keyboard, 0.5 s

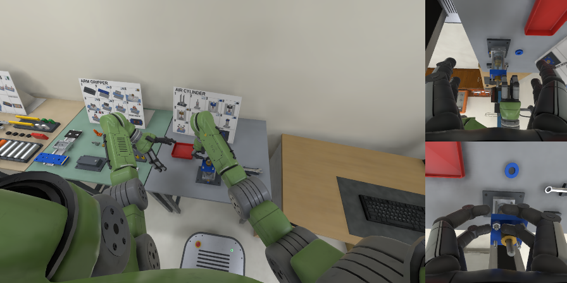R -37 686 404, 0 100 0, 100 0 -7, 15, tips 18 -15 131, 18 15 131, -18 15 131, -18 -16 131. L -216 634 378, 64 76 -10, 15 0 99, 126, tips 18 74 147, 18 -74 147, -18 -74 147, -18 74 147. Base. Camera 835, 0 81 59, 100 0 0

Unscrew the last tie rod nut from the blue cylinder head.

R> s1 x10 thumb 0 5 0 index 0 -5 0 middle 0 -6 0 ring 0 5 0
